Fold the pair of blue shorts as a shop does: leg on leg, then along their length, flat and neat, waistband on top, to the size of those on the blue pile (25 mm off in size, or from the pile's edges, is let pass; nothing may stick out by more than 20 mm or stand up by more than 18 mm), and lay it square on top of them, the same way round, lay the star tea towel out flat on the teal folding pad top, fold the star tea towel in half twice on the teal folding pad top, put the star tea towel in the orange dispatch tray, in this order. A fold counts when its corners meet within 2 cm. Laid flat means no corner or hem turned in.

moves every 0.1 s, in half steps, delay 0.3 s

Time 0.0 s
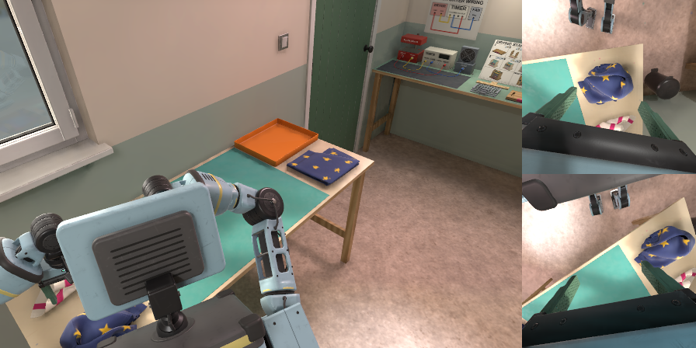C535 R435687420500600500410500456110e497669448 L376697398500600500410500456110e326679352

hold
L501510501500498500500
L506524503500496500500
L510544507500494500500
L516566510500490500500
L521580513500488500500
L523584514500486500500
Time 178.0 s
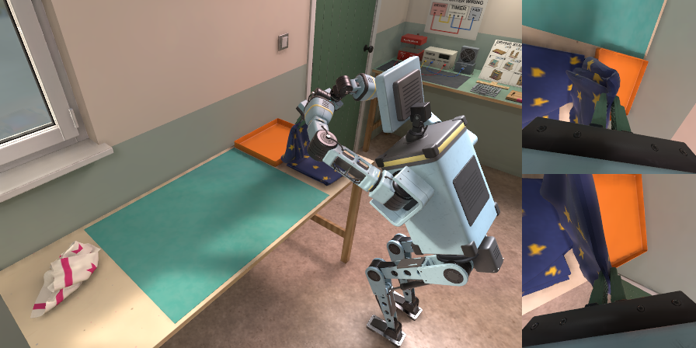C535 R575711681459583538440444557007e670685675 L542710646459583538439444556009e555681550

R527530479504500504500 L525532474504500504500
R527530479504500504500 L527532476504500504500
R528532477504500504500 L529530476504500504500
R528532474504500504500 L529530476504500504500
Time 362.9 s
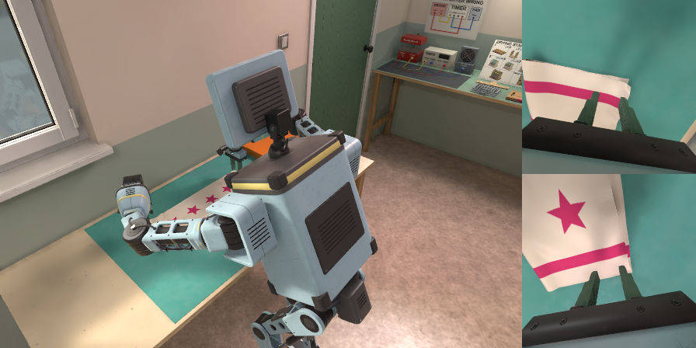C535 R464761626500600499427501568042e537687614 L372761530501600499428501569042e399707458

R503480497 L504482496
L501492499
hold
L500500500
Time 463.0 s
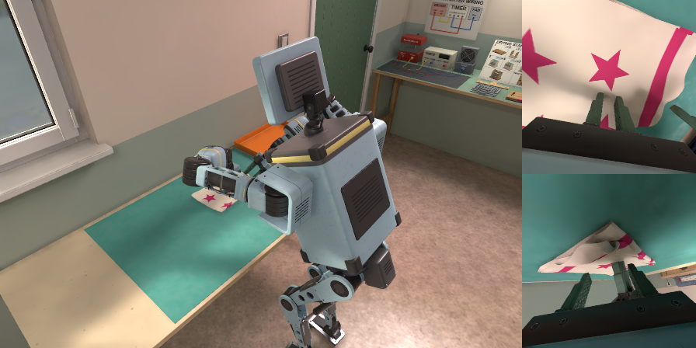C535 R478758606426562472535500407065e579686651 L462767595516598513567479571021e437685518

R507498504479524493495
R507498504477524495496
R506498503477524495497
R506500503479524493496
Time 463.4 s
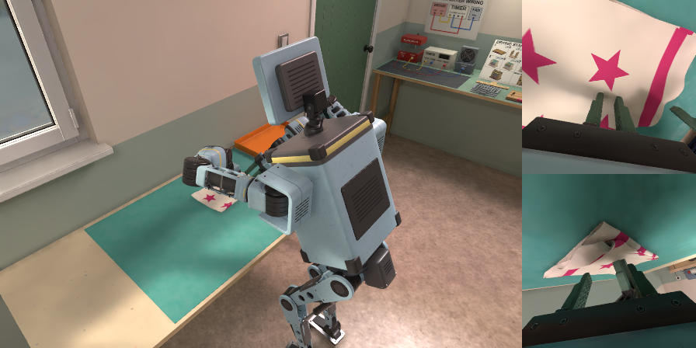C535 R478758607426562474525490404061e581689651 L462767595516598513567479571021e437685518

R506498503477524492500
R506498503477524492497
R506498503479524493500
R506498503479524493497
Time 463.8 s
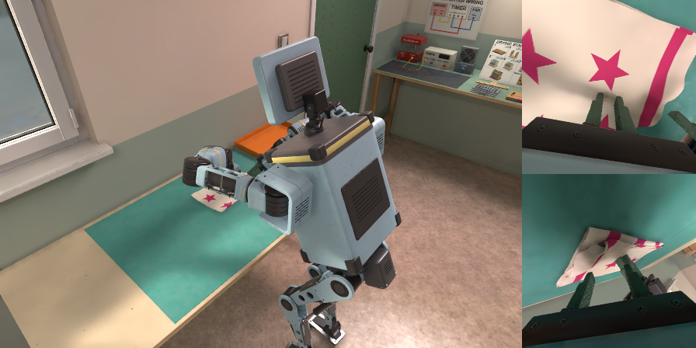C535 R479757607424561478507473404053e585695651 L462767595516598513567479571021e437685518

R506498503479524493500
R506498503477522495500
R506498503477524495500
R507498501479524493496
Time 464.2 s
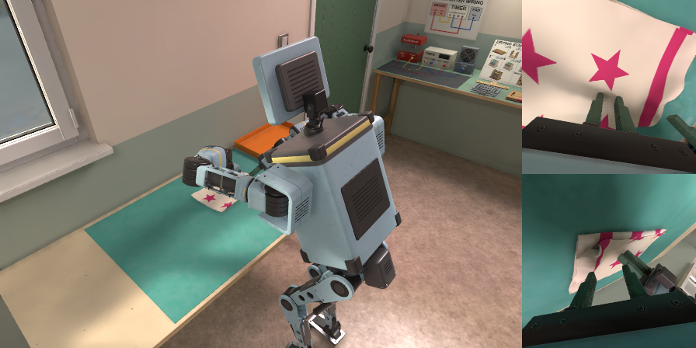C535 R481757608424563481488458410047e588699651 L462767595516598513567479571021e437685518

R507500501479524493500
R507502504479524493500
R506504506479524493500
R504504504479522493500
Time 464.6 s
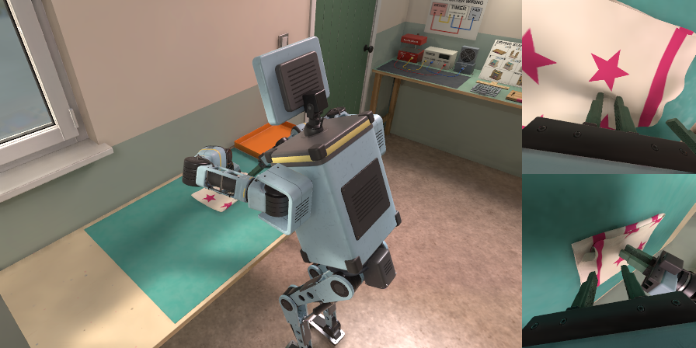C535 R482756608424564484470445422043e591703650 L462767595516598513567479571021e437685518

R506504503479522493500
R506502503479524493497
R507502501477524492507
R507502501477524492500
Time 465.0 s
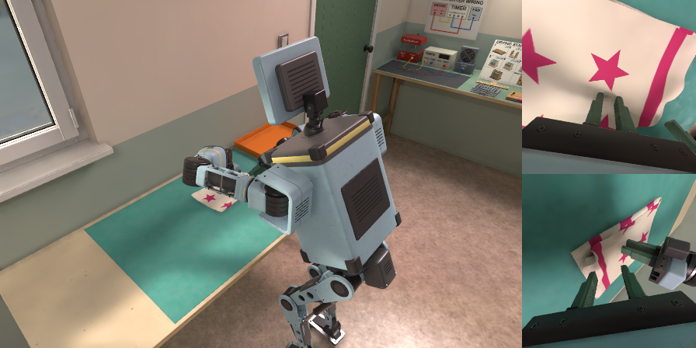C535 R484757609425565487454436438043e593706649 L462767595516598513567479571021e437685518

R506502503477524495500e504506499
R506504503479524493497
R507502501479524493500
R506504500479524493500
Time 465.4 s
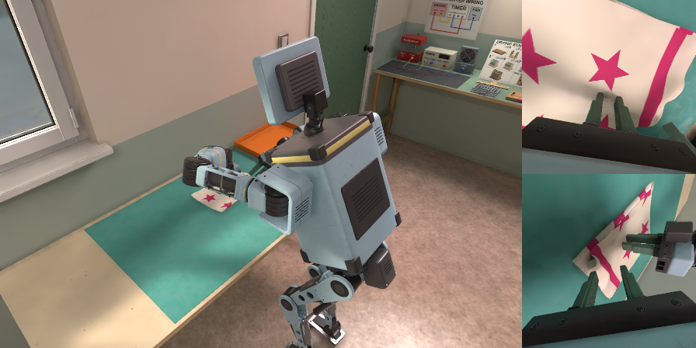C535 R485757609427568489441430459040e594709648 L462767595516598513567479571021e437685518

R504510501482520493500
R503516500486514494500
R500518500493508499500
R497518500
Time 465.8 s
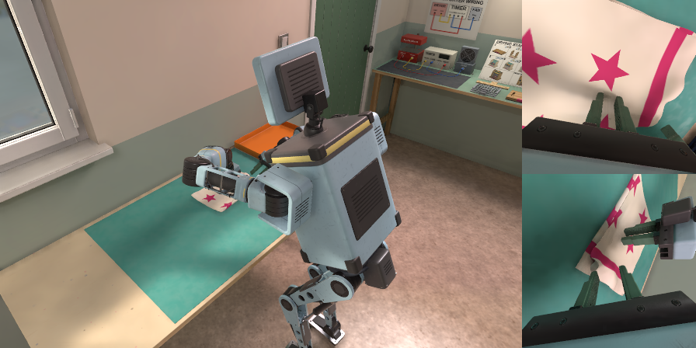C535 R487758610429570491432429482037e595710648 L462767595516598513567479571021e437685518

R497512500500500500503
hold
hold
R500500500500500500496
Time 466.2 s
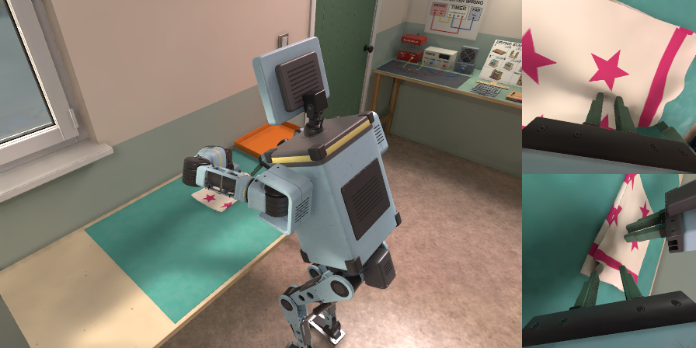C535 R487761610430571492430429492037e595713647 L462767595516598513567479571021e437685518

hold
hold
hold
R500502500
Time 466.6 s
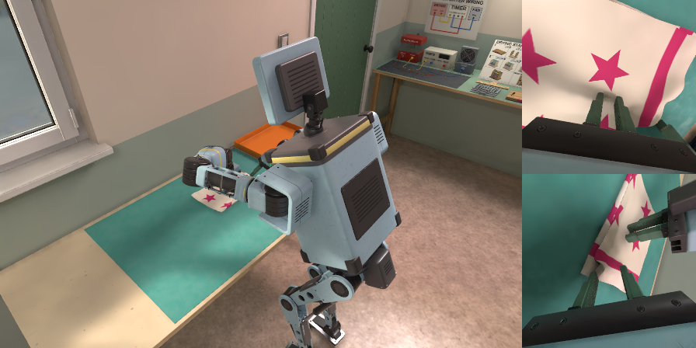C535 R487762610430571491430429491036e595713647 L462767595516598513567479571021e437685518

R503504500
R503506500
R500506500
R497508500
R497506500
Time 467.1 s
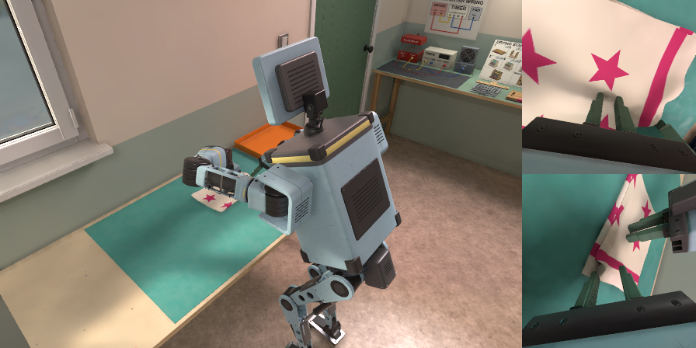C535 R487762610430571491430429491036e595713647 L462767595516598513567479571021e437685518

R499506501
hold
hold
hold
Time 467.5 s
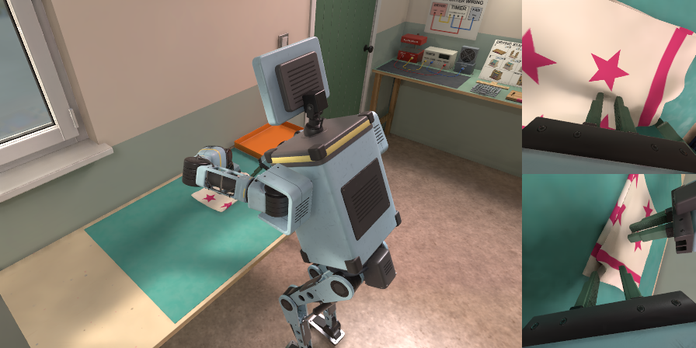C535 R487763610430571491430429491036e595714646 L462767595516598513567479571021e437685518

R500498500
R501494501
R501490501
R499488499
R497486494
R496486493
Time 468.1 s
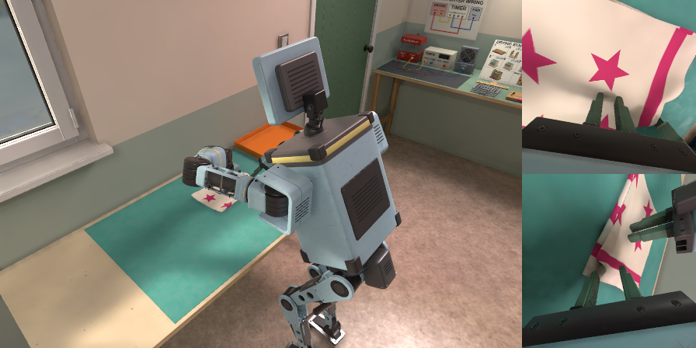C535 R487763610430571491430429492036e595714646 L462767595516598513567479571021e437685518

R496486493
R496488493
R494492494
R490498496
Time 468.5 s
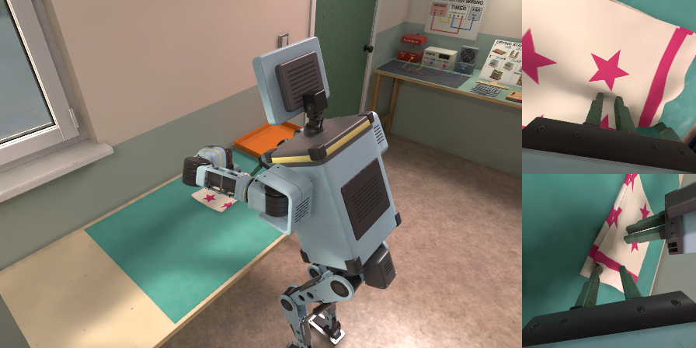C535 R487760609430571491430429491036e594713647 L462767595516598513567479571021e437685518

R490502499
R492506500
R494512500
R499516499
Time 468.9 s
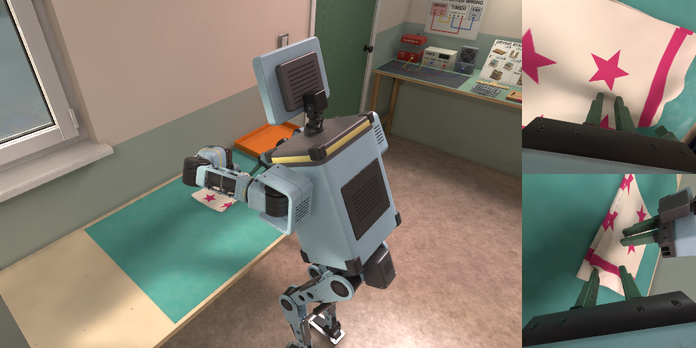C535 R485759607430571491430429491036e592713647 L462767595516598513567479571021e437685518

R499516499
R500516500
R500514500
R500510500
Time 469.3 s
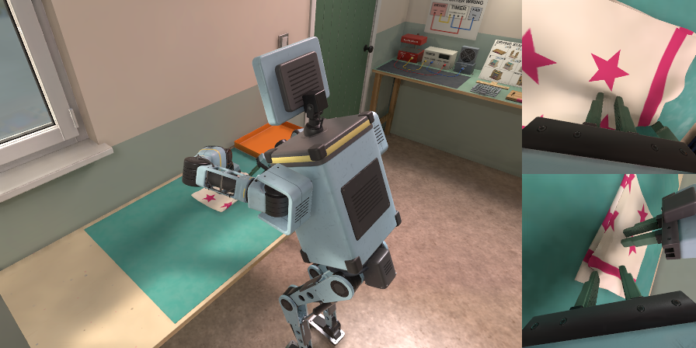C535 R484761607430571491430429491036e591714646 L462768595516598513567479571021e437685518

hold
hold
hold
hold
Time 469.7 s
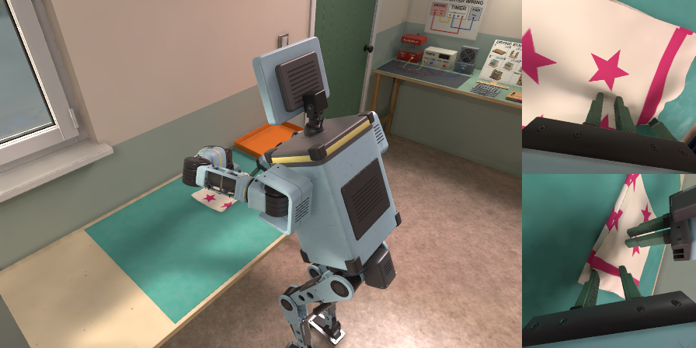C535 R484763607430571491430429491035e591716646 L462767595516598513567479571021e437685518

hold
hold
R499504501
hold
R500502500
hold
hold
R499504501
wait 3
R501502501
R503502503
R506504503
R506502503
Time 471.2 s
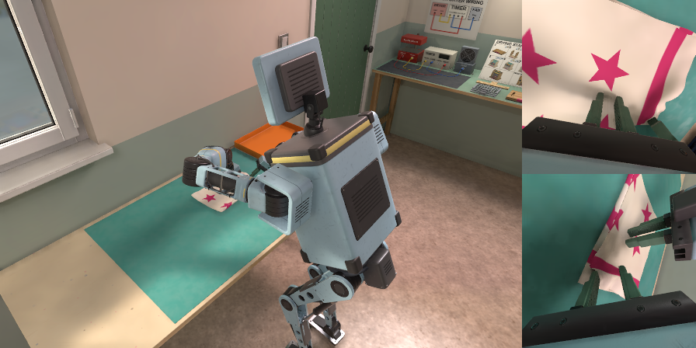C535 R484763607430571491430429491035e591716646 L462767595516598513567479571021e437685518

R506502503
R506502503
R506502503
R506502503
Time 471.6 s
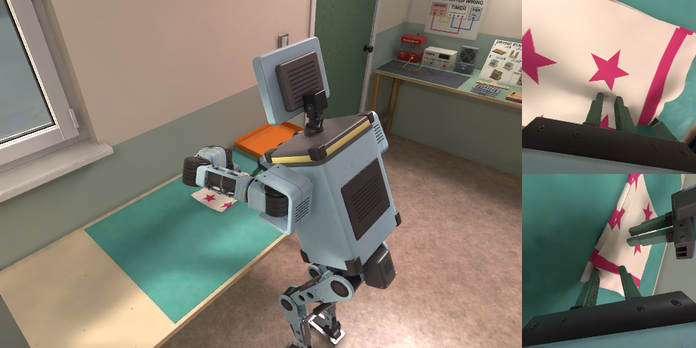C535 R485764608430571491430429491035e593716646 L462767595516598513567479571021e437685518

R509502503
R509502503
R507502504
R506504503
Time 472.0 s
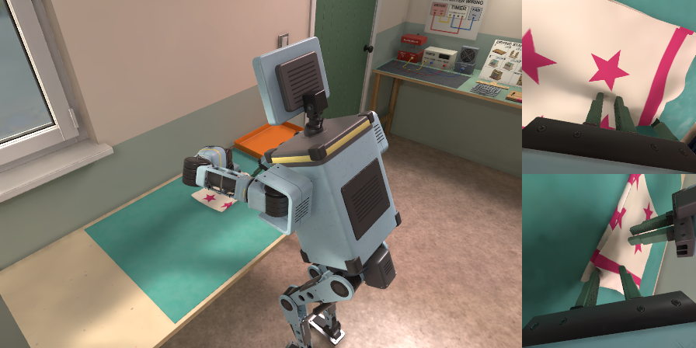C535 R486764608430571491430429491035e594716646 L462767595516598513567479571021e437685518

R506504503
R509502503
R509504503
R507504504
